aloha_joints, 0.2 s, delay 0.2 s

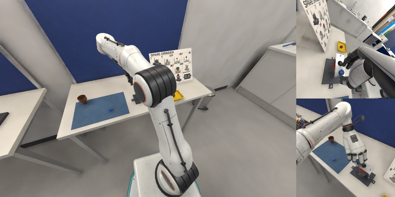R joints -21 25 70 -83 140 73, 593 78 164, 0 0 -100, -33 -94 0, 39, tips 21 36 176, 33 97 177, 9 97 178, -14 57 94, -30 55 85. Torso joints 364. Camera 20 137 592, 68 -17 -72, -25 -97 0
[-0.360, 0.428, 1.222, -1.446, 2.441, 1.267, 0.29, 0.021, 0.036, 0.176, 0.033, 0.097, 0.177, 0.009, 0.097, 0.178, -0.014, 0.057, 0.094, -0.030, 0.055, 0.085, 0.364]

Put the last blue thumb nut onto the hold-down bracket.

[-0.432, 0.353, 1.275, -1.426, 2.336, 1.192, 0.29, 0.021, 0.036, 0.177, 0.033, 0.097, 0.178, 0.009, 0.097, 0.178, -0.014, 0.057, 0.094, -0.030, 0.055, 0.085, 0.364]
